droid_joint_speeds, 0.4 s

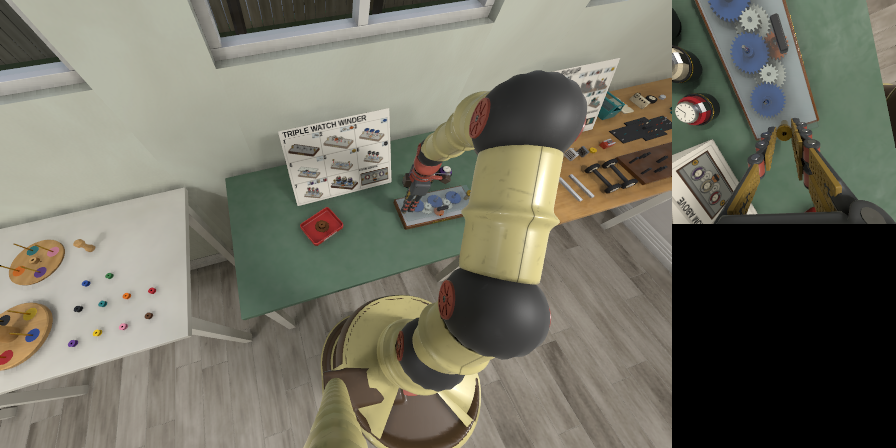R joints 15 12 38 96 0 34 -98, 528 -135 82, 0 0 -100, -99 14 0, 23. Torso joints 254. Base. Camera 43 183 887, 47 -4 -88, -9 -100 0

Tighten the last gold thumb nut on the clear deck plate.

[0.00, 0.00, 0.00, 0.01, 0.00, -0.01, 2.00, 0.86, 0.000, 0.000, 0.000, 0.000]
